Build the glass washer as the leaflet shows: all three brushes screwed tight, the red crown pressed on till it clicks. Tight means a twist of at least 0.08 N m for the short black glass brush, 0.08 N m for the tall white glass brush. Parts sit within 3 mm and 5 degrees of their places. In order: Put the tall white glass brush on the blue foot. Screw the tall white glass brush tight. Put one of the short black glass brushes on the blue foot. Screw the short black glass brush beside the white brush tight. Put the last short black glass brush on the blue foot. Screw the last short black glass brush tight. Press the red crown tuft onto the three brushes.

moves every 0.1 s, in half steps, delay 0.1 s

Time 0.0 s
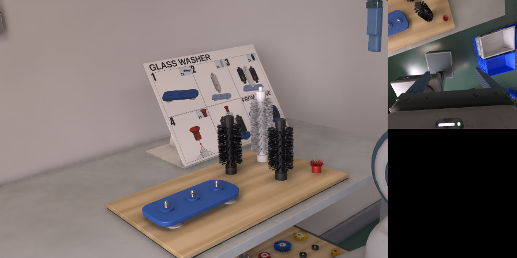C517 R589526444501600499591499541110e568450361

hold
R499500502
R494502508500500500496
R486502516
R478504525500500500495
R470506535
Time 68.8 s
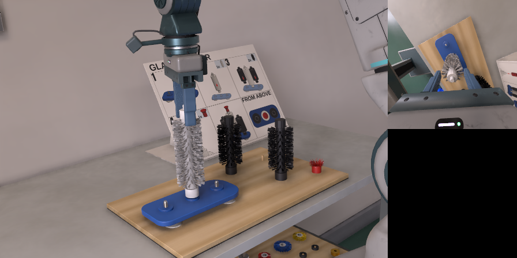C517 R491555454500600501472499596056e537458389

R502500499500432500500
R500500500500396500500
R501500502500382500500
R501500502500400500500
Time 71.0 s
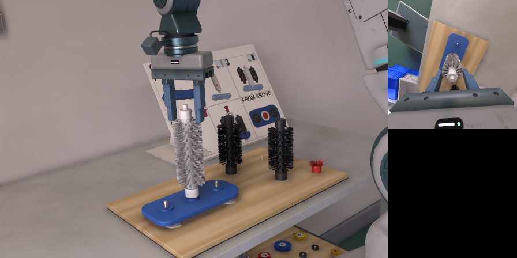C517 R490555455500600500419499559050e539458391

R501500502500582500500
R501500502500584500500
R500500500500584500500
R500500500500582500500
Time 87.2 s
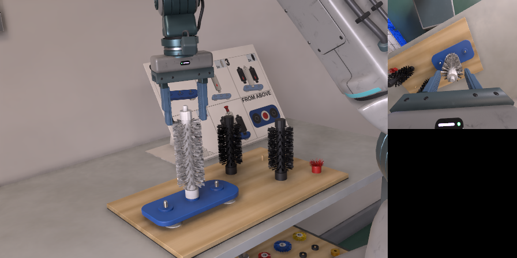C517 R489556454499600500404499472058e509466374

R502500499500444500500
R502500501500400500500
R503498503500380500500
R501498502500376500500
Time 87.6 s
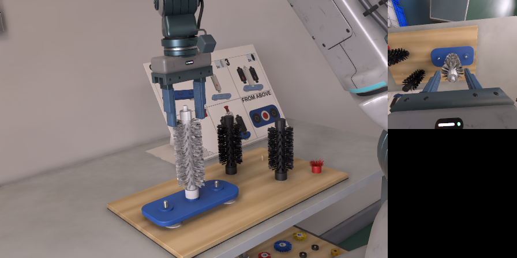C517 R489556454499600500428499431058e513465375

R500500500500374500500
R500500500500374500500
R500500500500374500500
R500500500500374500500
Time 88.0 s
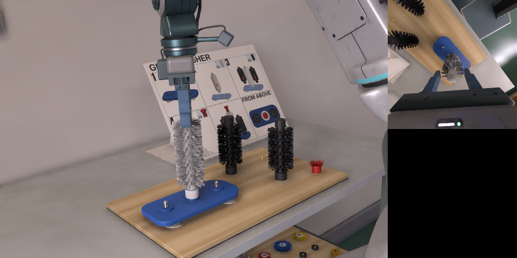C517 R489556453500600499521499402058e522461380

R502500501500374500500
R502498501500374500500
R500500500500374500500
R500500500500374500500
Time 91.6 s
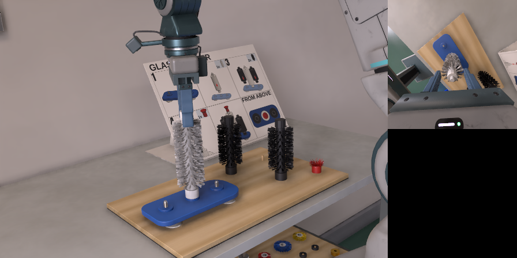C517 R491556454500600502489498599056e536458389

R500500500500450500500
R500500500500408500500
R502500501500386500500
R502500501500384500500
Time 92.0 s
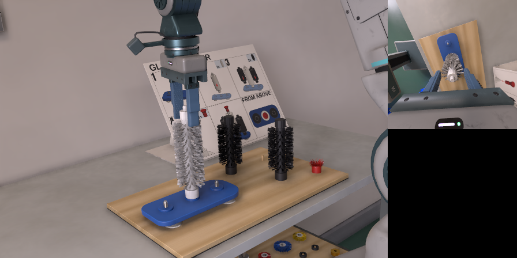C517 R491556455500600502448499585056e537458390

R500500500500394500500
R499500498500434500500
hold
R500498500
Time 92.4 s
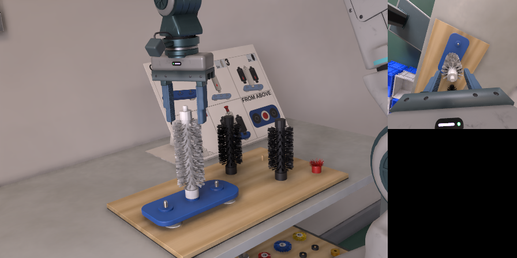C517 R490556455499600501408499540056e540458392

R500498500500500500500
R500500500
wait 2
R500500500500500500494
hold
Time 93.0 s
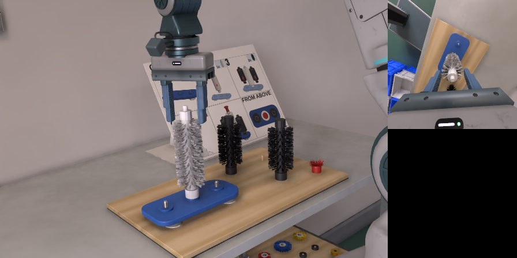C517 R490556455499600501408499540056e540459392

R500500500500500500494
hold
hold
hold
R500500500500500500494
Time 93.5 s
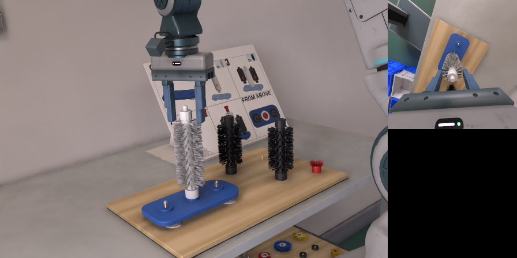C517 R490556455499600501408499540050e540459392

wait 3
R500500500500508500500
R500500500500536500500
R500500500500566500500
R501500502500580500500
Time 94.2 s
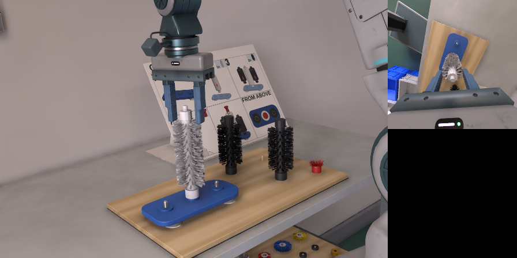C517 R490556455499600501421499561050e539458391

R501500502500582500500
R501500502500582500500
R500500500500584500500
R500500500500584500500
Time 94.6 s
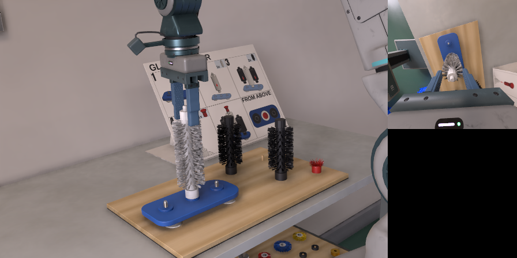C517 R491556454500600501461499592050e538458390

R501500502500582500500
R501500502500582500500
R501500502500582500500
R500500500500582500500
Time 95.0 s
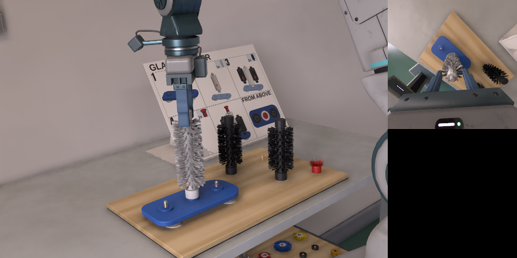C517 R491556454501600501527499596050e536458388

R500500500502582499500
R500500500502582499500
R502500499500582500500
R502500499498582501500
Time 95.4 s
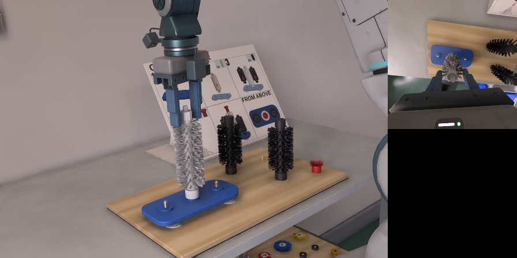C517 R491556453501600501576498565050e534458387

R501500502500582500500
R501500502500584500500
R500500500500584500500
R502500499500582500500
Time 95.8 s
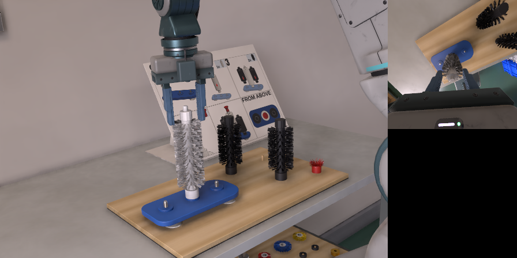C517 R491556452501600500599499510050e531459386

R502500499500582500500
R502500499500582500500
R500500500500582500500
R500500500500582500500
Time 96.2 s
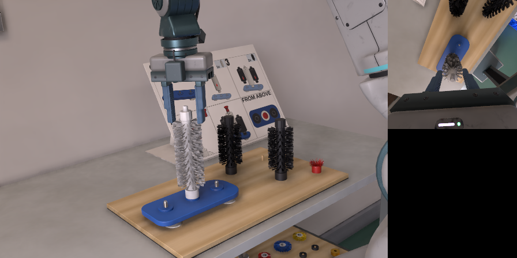C517 R490556452501600499592499460050e530459385

R500500500500484500500
hold
hold
R500500500500498500500
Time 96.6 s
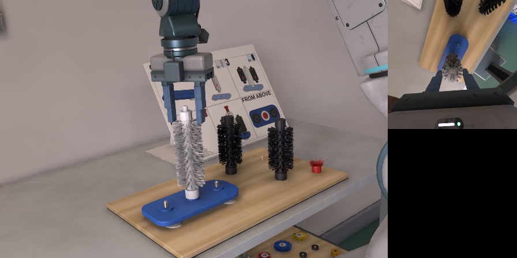C517 R490556452501600499591499459050e530459385

hold
R500500500500500500514
R500500500500500500506
hold
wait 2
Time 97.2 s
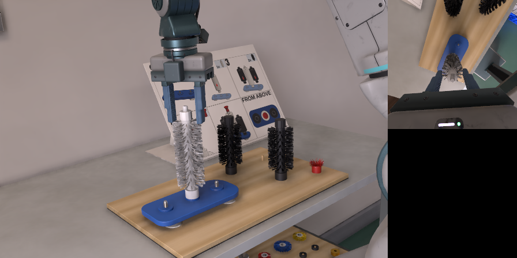C517 R490556452501600499591499459056e530459385

hold
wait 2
R500500500500490500500
R500500500500452500500
R502500499500412500500
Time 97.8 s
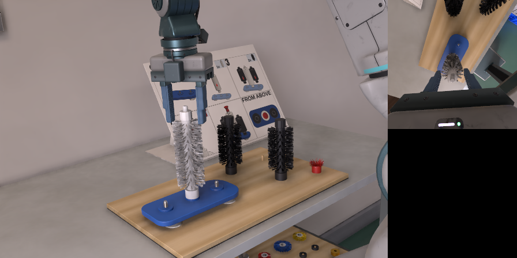C517 R490556452501600499594499465056e530459385

R502500499500390500500
R500498500500386500500
R499498502500386500500
R501500502500398500500
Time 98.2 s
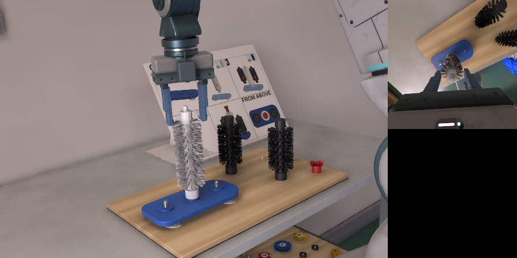C517 R491556452501600500591499541056e534458387

R500500500500438500500
R499500498500476500500
hold
hold
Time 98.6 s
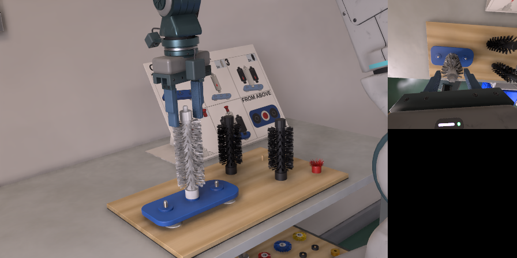C517 R491556453501600501569499572056e535458388

hold
R500500500500502500494
hold
R500500500500500500494
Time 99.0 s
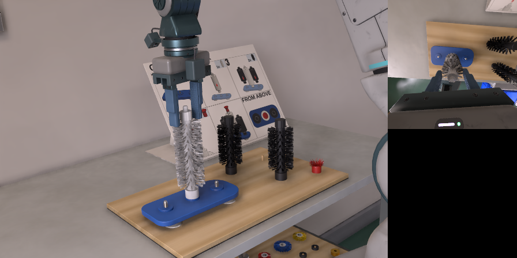C517 R491556453501600501570499572051e535458388

hold
R500500500500500500494
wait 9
R500500500500500500515
R500500500500500500506
hold
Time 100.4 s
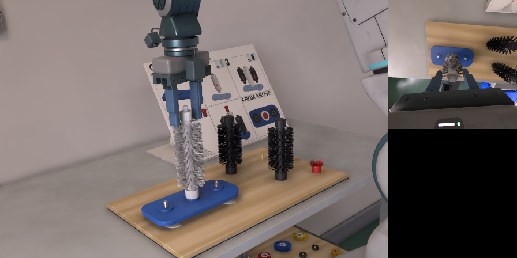C517 R491556453501600501569499572062e535458388

hold
hold
hold
R500500500500490500500
R500500500500446500500
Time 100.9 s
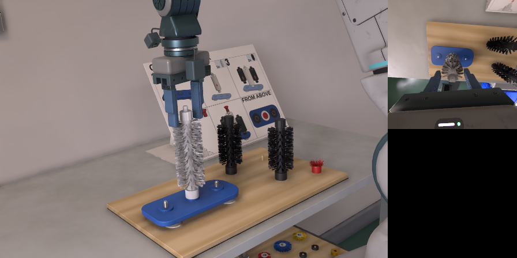C517 R491556453501600501569499572057e535458388

R500500500500404500500
R502500501500382500500
R502500499500390500500
R500498500500432500500
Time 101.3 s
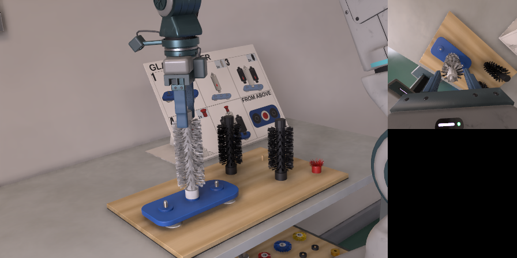C517 R491556454501600501509499600057e537458389

R500498500500474500500
R500500500
hold
hold
R500500500500502500494
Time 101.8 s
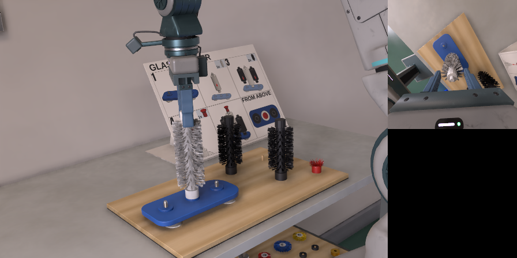C517 R491556454500600501488499599057e538458390

hold
R500500500500500500500
R500500500500500500494
hold
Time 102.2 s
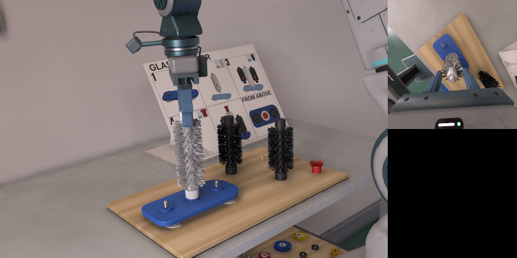C517 R491556454500600501489499599051e538458390

R500500500500500500494
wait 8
R500500500500500500514
R500500500500500500506
hold
hold
hold
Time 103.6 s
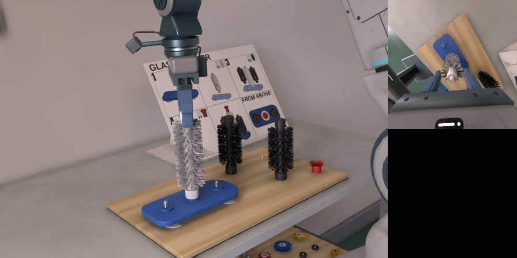C517 R491556454500600501489499599057e538458390

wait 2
R500500500500490500500
R500500500500450500500
R500500500500408500500
R502500499500386500500
